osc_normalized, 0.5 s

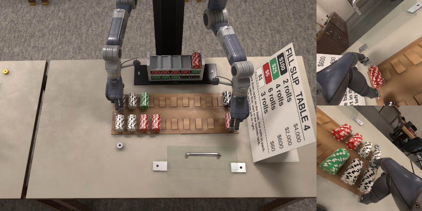R 423 -220 32, 0 0 -100, 100 1 0, 82, tips 15 -2 124, 24 96 125, 6 95 125, -10 40 66, -21 39 59. L 529 266 64, 0 0 -100, -100 -1 0, 82, tips 15 2 124, 24 -95 126, 7 -95 125, -10 -40 66, -22 -39 60. Base. Camera 1061 -5 1303, -43 -3 -90, -1 100 -3

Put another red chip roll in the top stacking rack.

[0.000, 0.000, 0.000, 0.000, 0.000, 0.000, -0.71, 0.000, 0.000, 0.000, 0.000, 0.000, 0.000, 0.000, 0.000, 0.000, 0.000, 0.000, 0.000, 0.000, 0.000, 0.000, 0.002, -0.004, -0.186, 0.000, 0.000, 0.000, -0.71, 0.000, 0.000, 0.000, 0.000, 0.000, 0.000, 0.000, 0.000, 0.000, 0.000, 0.000, 0.000, 0.000, 0.000, 0.000, 0.000, 0.000, 0.000]
